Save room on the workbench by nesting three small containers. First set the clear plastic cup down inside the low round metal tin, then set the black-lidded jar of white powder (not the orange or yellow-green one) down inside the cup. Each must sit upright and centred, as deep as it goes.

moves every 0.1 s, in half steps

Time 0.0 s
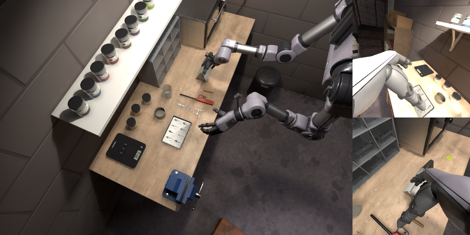C565 R525783460450582472511538592096t515488623i526605624m505606625r484606622l460602603e628722440 L524731351437565542558504581096t515512623i526395624m505394625r484394622l460398603e643732338

hold
Rm500498500
Rm500481499r501490501l500498501
Rm500456485r504458494l505476507
Rm500445462r505437467l511447495
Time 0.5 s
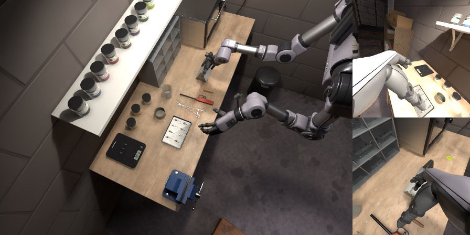C565 R525783460450582472511538592086t515488623i526605624m505573618r486577620l463587609e628722440 L524731351437565542558504581096t515512623i526395624m505394625r484394622l460398603e643732338

Ri500499500m500459456r504449447l512440467
Rm500482469r501477457l507461453
Rr500496479l502489466
Ri500501500m500499494r500499493l499501485
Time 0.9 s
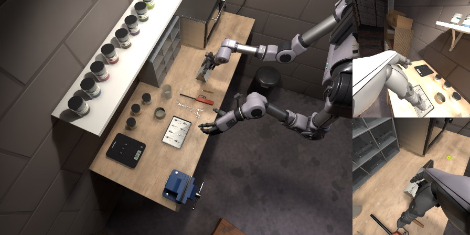C565 R525783460450582472511538592071t515488623i526604625m505544579r489539571l473537564e628722440 L524731351437565542558504581096t515512623i526395624m505394625r484394622l460398603e643732338

Ri500499501m500500495r500500495l500501494
R500488518504502501500t500503501i499492501
R499470545509506504500t500505501i499492501r500501498
R499454565515510505500
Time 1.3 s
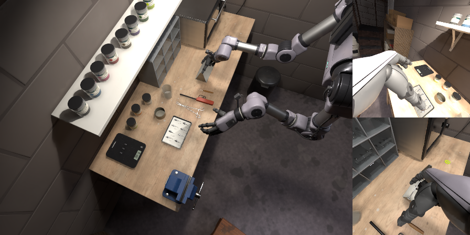C565 R525778467448582477513534593064t515492624i525597626m505544574r489540566l473537560e629722441 L524731352437565542558504581096t515512623i526395624m505394625r484394622l460398603e643732338

R502444572517512505500t500504501
R506440571519512506500t500503501i500498501
R508438571519512506500t500503500i500500501
R511436567517514505500i500501500
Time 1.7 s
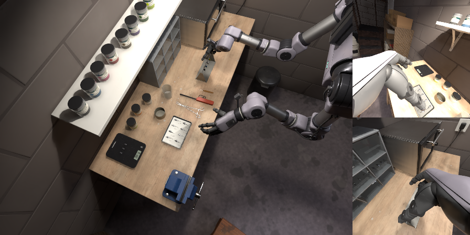C565 R527765483443582494521522595059t515496625i525597626m505544574r489540566l473537560e631723445 L524731351437565542558504581096t515512623i526395624m505394625r484394622l460398603e643732338

R513432568519514506500i500501499
R518432565519514506500i500500499
R521432561517516507500
R523428560517516507500
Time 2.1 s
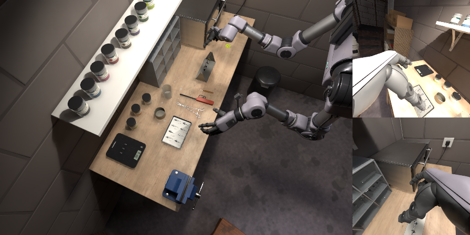C565 R531749498439579511531510595059t515496624i525597625m505544574r489540566l473537560e632724449 L524731352437565542558503581096t515512623i526395624m505394625r484394622l460398603e643732338

R526426556517516507500
R529430551517516507500
R528434544515514507500
R520454531511510506500
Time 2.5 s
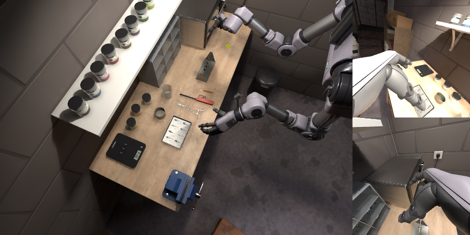C565 R537734509437573526540501592059t515496624i525597625m505544574r489540566l473537560e634724452 L524731351437565542558503581096t515512623i526395624m505394625r484394622l460398603e643732338

R507482514
R502498502
hold
R500500500
B502502504
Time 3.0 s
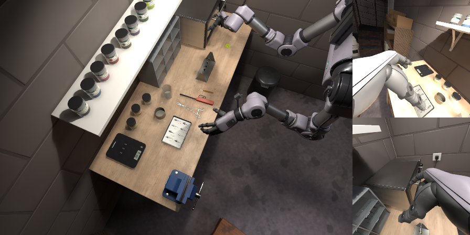C565 R538733510437573528541501591059t515496624i525597625m505544574r489540566l473537560e634724453 L524731351437565542558504581096t515512623i526395624m505394625r484394622l460398603e643732338

B506509515
B511518529
B515526543
B519533554
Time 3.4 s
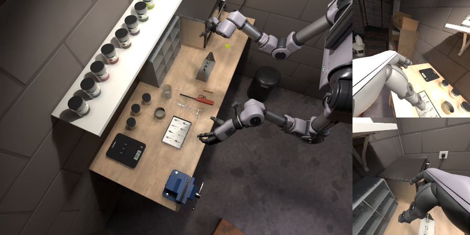C565 R521733495435573523533501594059t515496624i525597625m505544574r489540566l473537560e622724446 L521731336433565537551503586096t515512623i526395624m505394625r484394622l460398603e640732332

B523539563
B525543568
B525545572
B524544571
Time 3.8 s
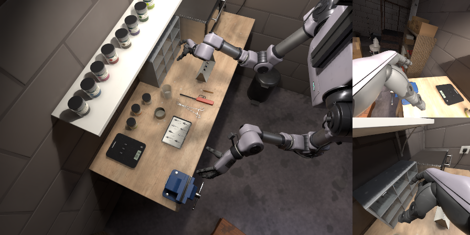C565 R485733450432573509514501599059t515496624i525597625m505544574r489540566l473537560e594724423 L517731295427565523532503595096t515512623i526395624m505394625r484394622l460398603e635732315

B523541567
B522538562
B518532552
B513523538
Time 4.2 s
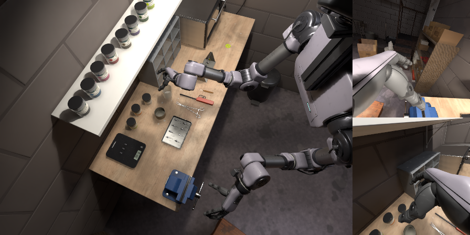C565 R460733404431573496495501600059t515496624i525597625m505544574r489540566l473537560e573724398 L521730257424565509514504599096t515512623i526395624m505394625r484394622l460398603e634732300

B509514524
B504506511
hold
hold
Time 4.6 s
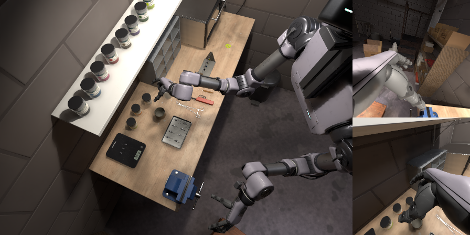C565 R457733393432573493490500600059t515496624i525597625m505544574r489540566l473537560e569724392 L524731249424565505510503599096t515512623i526395624m505394625r484394622l460398603e634732297

hold
hold
hold
hold
R500506500 L500506500
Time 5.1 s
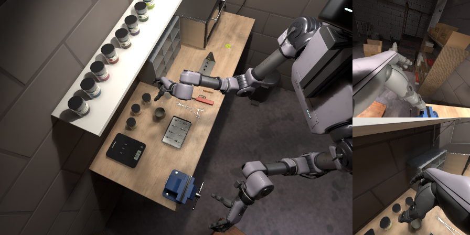C565 R457733393432573493490501600059t515496624i525597625m505544574r489540566l473537560e569724392 L524731250424565505510504599096t515512623i526395624m505394625r484394622l460398603e634732297

R500516500e500516500 L500516500e500516500
R500528500e500530500 L500528500e498532500
R500538500e500540500 L500538500e498540500
R500546500e502542500 L500546500e502540498
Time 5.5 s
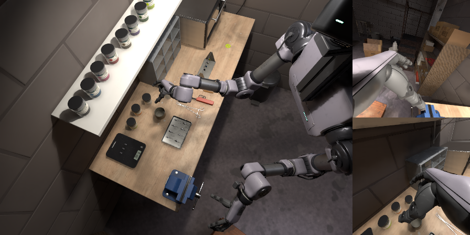C565 R457740393432573493490501600059t515496624i525597625m505544574r489540566l473537560e569730392 L524738249424565505510504599096t515512623i526395624m505394625r484394622l460398603e634738297

R500548500e502542500 L500548500e504540499
R500546500e502542500 L500546500e502540498
R500544500e502542500 L500544500e502542500
R500542500e500540500 L500542500e500540500
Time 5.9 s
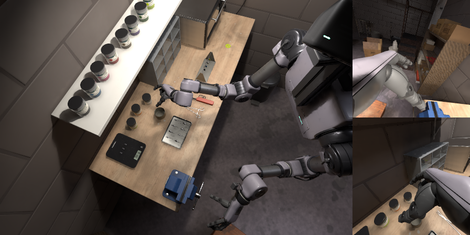C565 R457750393432573493490501600059t515496624i525597625m505544574r489540566l473537560e569739392 L524748249424565505510504599096t515512623i526395624m505394625r484394622l460398603e635747297

R500538500e500540500 L500538500e500540500
R500536500e500540500 L500538500e500540500
R500540500e500540500 L500540500e500540500
R500542500e500540500 L500542500e500540500
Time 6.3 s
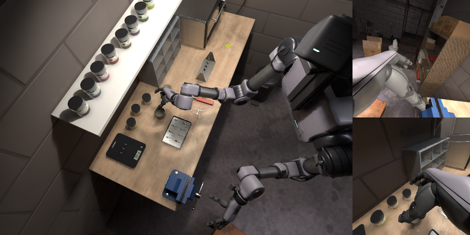C565 R457759393432573493490501600059t515496624i525597625m505544574r489540566l473537560e569748392 L524757249424565505510504599096t515512623i526395624m505394625r484394622l460398603e635756297

R500538500e500540500 L500538500e500540500
R500540500e500540500 L500540500e500540500
R500538500e500540500 L500538500e500540500
R500542500e500542500 L500542500e500542500
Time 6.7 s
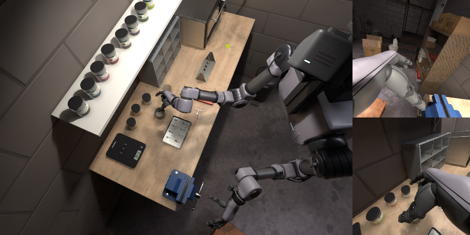C565 R457768393432573493490501600059t515496624i525597625m505544574r489540566l473537560e569757392 L524766249424565505510504599096t515512623i526395624m505394625r484394622l460398603e635764297

R500540500e500542500 L500540500e500542500
R500538500e500542500 L500538500e500542500
R500532500e498540500 L500532500e496542501
R500524500e496534499 L500524500e493536503
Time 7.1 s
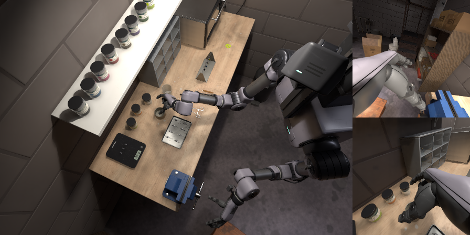C565 R457776393432573493490501600059t515496624i525597625m505544574r489540566l473537560e569766392 L524774249424565505510504599096t515512623i526395624m505394625r484394622l460398603e634774297

R500512500 L500512500e496520501
hold
hold
hold
hold
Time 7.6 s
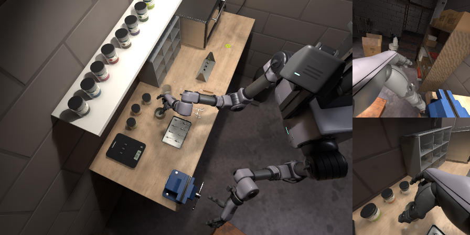C565 R457776393432573493490501600059t515496624i525597625m505544574r489540566l473537560e569768392 L524774249424565505510504599096t515512623i526395624m505394625r484394622l460398603e634776297

R517528516499508496500
R536552536496518491500
R548550554497528493500
R550530567502534498500
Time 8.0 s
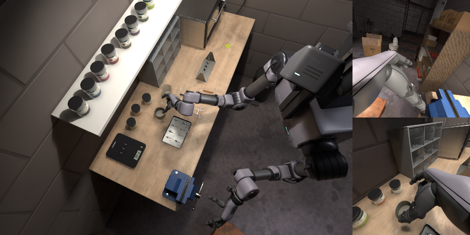C565 R463784401434575500503503600059t515496624i525597625m505544574r489540566l473537560e573770395 L524775249424565505510503599096t515512623i526395624m505394625r484394622l460398603e634776297

R545512572505536505500
R540500575506536509500
R533498582504534513500
R526502587503532517500
